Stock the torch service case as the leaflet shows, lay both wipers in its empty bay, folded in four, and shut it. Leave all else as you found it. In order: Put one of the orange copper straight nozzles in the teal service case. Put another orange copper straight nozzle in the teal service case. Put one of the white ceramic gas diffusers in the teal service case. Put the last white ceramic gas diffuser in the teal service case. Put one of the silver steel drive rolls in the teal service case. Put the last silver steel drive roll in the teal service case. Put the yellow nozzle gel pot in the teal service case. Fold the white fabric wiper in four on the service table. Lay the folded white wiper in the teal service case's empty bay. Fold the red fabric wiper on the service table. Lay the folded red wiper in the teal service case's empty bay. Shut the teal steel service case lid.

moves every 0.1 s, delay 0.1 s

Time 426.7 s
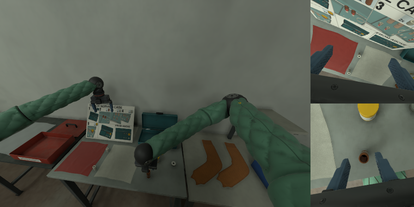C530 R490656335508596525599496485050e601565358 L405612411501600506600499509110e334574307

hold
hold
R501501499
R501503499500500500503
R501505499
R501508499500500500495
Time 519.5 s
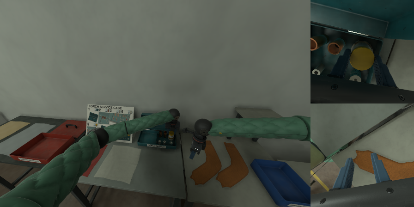C530 R554646346490599499545505589034e673558301 L535666409503598519600498491044e419611347

L499502499
L499503498
L499498499
hold
hold
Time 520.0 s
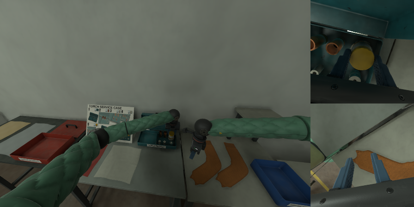C530 R554646346490599500545505589034e673558302 L535667409504598519600498491044e419612348

hold
hold
hold
L499498498499500500500
L499498498
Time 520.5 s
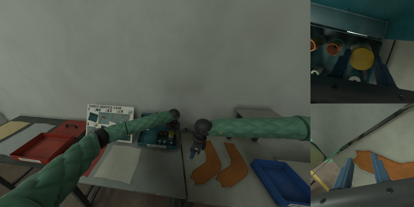C530 R554646346490599499545505589034e673558301 L535667409503598519600498491044e419612347

L499498498499500500500
L499497498499500500500
L499497498499500500500
hold
hold
hold
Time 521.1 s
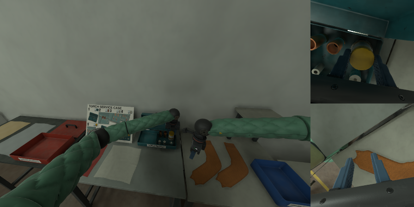C530 R554646346490599499545505589034e673558301 L535667409503599517600498491044e419612347

L498499498
hold
L499500498
L499501498
L499502498
L499503499
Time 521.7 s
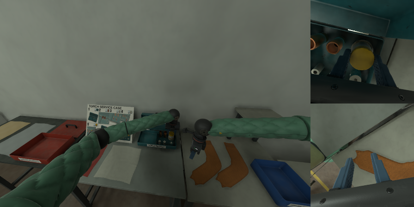C530 R554646346490599499545505589034e673558301 L535668408503599517600498491044e419612347

L500503499
L500502499
L500502499
L499502499
L499503498
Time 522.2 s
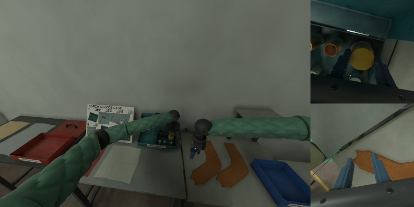C530 R554646346490599499545505589034e673558301 L535670409503599517600498491044e419613347

L499502498
L499498499
L499497499
hold
hold
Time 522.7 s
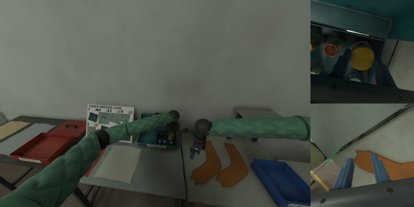C530 R554646346490599499545505589034e673558302 L535670408503599516600498491044e420614347

hold
hold
L499498499500500500515
L499499499500500500506
hold
hold
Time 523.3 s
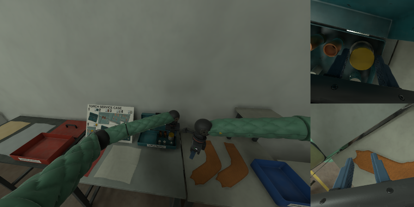C530 R554646346490599499545505589034e673558301 L535670408503599516600498491050e420614347

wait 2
L499494498
R499498499 L499490498
L499484497
L499478496
L498470496
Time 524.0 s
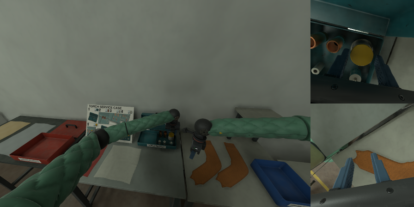C530 R554646346490599499545505589034e673558301 L535666408503599517600498491050e419612347

L496465495
L490469491
L483479486499501500500e487492501
L474487481498501500500
L468493478497501500500
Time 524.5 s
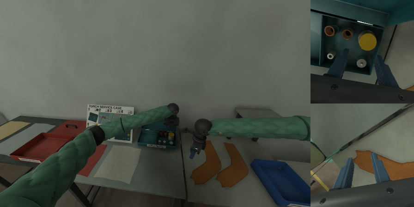C530 R554646346490599499545505589034e673558301 L530652403503599516600498491050e414607348

L466498476
L468499476498501501500
L468499476497501501500
L467498477
L467498476498500500500e471501488
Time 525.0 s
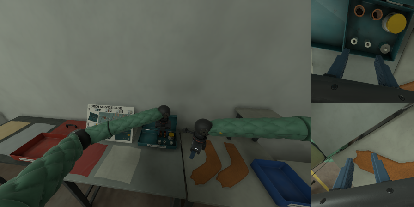C530 R554646346490599499545505589034e674558301 L515652393503599512599499489050e397609343

L468497475497501500500
L468496476
R499499500500500500504 L467497476497501501500
R496499500500501500500 L466497476
R492500501500503499500 L466498477498500500500
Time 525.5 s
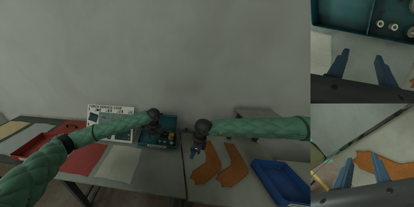C530 R554646347490599499545505589038e674558302 L496651379502600508599499488050e380610335

R486500503500505499500 L467501477498500500500
R480500506500507499500 L468503476
R472501509500510498500 L469504475e472498482
R466503511500512498500e469502539 L470505475
R463503511500514498505 L469506475
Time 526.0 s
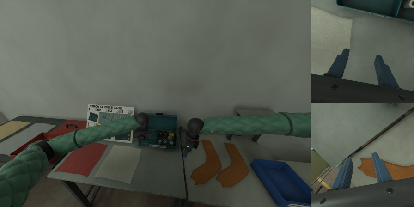C530 R545647350492600500556504582038e667559311 L480652367502600506599499488050e363610325

R463502511500514498504 L469506476
R464501511500514497500 L468507476
R464500512501514497500 L468506477
R464501513501514498500e462503533 L469507477
R463503515500514498503 L470508477
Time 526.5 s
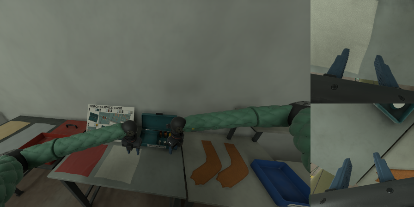C530 R526649357497600502576501565043e651561330 L464657355502600506599498488050e347609311

R463503515500514498500 L470508476
R464504513500514498506 L469507476
R465503511500514498500 L469507476
R465502511501514498500e460504524 L470507476
R465501510501514498500 L472508476e478490471
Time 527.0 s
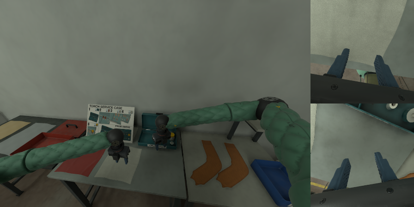C530 R507651365502600501590498543048e631563345 L448661343502600506599498488050e333606294

R465501510500513498500 L473510477
R464503510500512499500 L479515482
R464506510500511500505 L487520487
R463507510501510501500 L494522492
R465508509501509501500 L498520496
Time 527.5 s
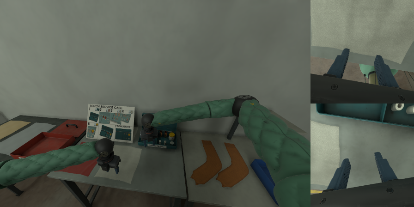C530 R488653371505600500598495522052e611565355 L437669334502600506599498488050e324602279

R464508508500509500497 L501515498
R463507508500510500500 L501510498
R463506509501510501500 L501504499
R464506511501510501500
R463507512500510500500e458510507
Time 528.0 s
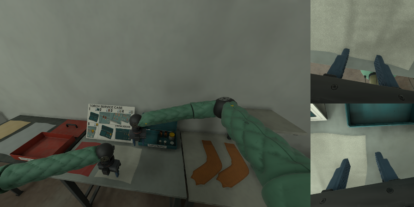C530 R469658377504600500600496504050e593570361 L437676333502600506599498488050e324604277

R464507512500510500500
R464507510501509500500
R466508509501509501500
R472514507501507501500
R481520504501505501500
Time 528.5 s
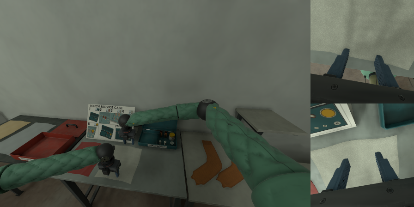C530 R450663383504600499599495487050e573575363 L437676333502600506599498488050e324605277

R489523501
R494522501500501500500
R498515501
R499509500
hold
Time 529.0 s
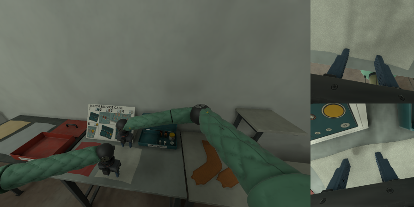C530 R445674384505600499599495483050e565582363 L437676333502600506599498488050e325605277

hold
hold
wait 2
R503499499 L502499500
hold
L502498499
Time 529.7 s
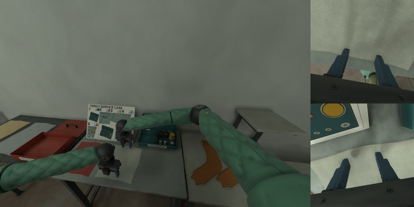C530 R445675384504600499599495484050e565583363 L437676333502600506599498488050e325605278

hold
hold
R501499499 L501500499
R500500500 L501502499
R500503500 L500505499
R499504500 L500507499500501501500
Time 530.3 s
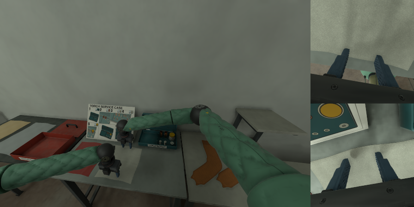C530 R445675384504600499599495484050e565583363 L437677333502600506599498488050e325605278

R499504500 L500506499
R499502499501500500500 L501504500
L501501500500500500500
L501499499
hold
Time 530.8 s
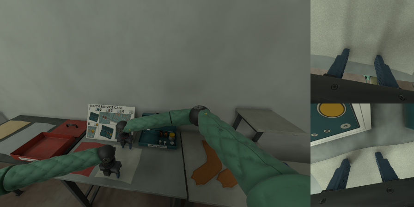C530 R445677384504600500599496484050e564584362 L437680334502600506599499487050e325606278

hold
L501499499
R501500499 L501500499
R501501499 L501501499
R501502499 L501502499
R501502499 L501502499
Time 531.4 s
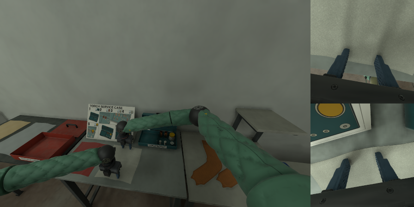C530 R445678384505600500599496484050e564584362 L437681333502600506599499487050e325606278

R501502499 L501502499
R501503499
hold
R501502499500500500490 L501502499500500500490
R501502499500500500490 L501502499500500500490
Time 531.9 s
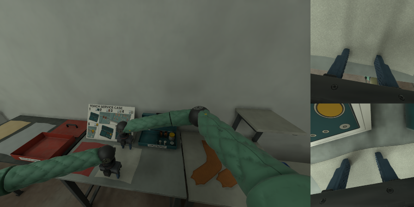C530 R444678385504600500599496484050e563585363 L437681334502600506599499487050e325607278

R501502499500500500490 L501501499500500500490
R501502499500500500494
L500502499500500500497
hold
L501501499
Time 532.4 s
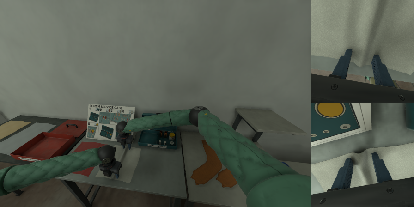C530 R444678385504600500599496484038e563585363 L437681334502600506599499487038e325607278

R501501498 L501501499
R501501498499500500490 L501501499500500500490
R502502499499500500490 L501501499500500500490
R502502499500500500497 L501501499500500500497
hold
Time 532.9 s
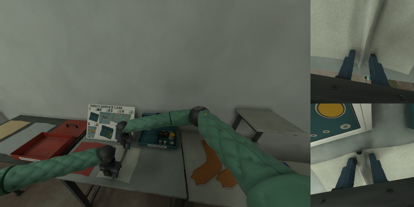C530 R444678385504600500599496484028e563585362 L437681334502600506599499487028e325607278

R501501499500500500490 L501502499500500500490
R501501499500500500490 L501502499500500500490
R501502498500500500497 L501501499500500500497
hold
R502502498500500500493 L501502499500500500493
